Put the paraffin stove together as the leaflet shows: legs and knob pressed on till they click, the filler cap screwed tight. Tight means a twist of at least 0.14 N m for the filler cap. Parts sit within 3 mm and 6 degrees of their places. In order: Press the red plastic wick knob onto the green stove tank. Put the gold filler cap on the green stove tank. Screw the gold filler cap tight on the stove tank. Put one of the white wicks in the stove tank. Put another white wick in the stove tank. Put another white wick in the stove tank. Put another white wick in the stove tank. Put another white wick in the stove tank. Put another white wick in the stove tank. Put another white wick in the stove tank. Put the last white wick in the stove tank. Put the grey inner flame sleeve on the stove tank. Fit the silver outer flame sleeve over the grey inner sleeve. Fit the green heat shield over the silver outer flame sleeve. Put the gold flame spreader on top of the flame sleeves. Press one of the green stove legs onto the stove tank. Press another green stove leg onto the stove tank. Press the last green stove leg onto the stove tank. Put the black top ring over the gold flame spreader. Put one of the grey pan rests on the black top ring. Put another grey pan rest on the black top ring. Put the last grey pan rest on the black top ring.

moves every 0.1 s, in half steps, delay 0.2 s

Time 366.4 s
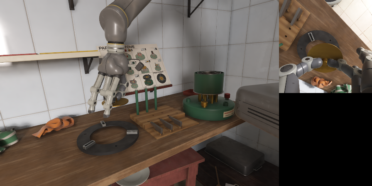C516 R484545386487599505456499410011t500480657i530595676m500514659r470594676e572422364

R576478549499512498500
R576474544499514498500
R578472544499514498500
R579470545499512498500
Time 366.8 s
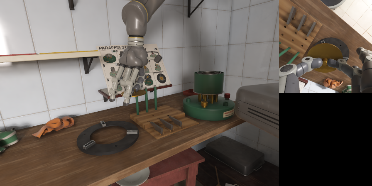C516 R501540397488599506447499415011t500480657i530595676m500514659r470594676e585417362

R579472545499512498500
R580474543501512497500
R582476542501514497500
R580478543499514498500
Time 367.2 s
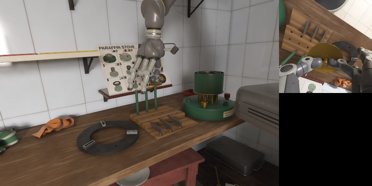C516 R518534407489599507440499420011t500480657i530595676m500514659r470594676e595412356

R579478545499512498500
R577478546500512500500
R577478546500514500500
R576478544499514498500
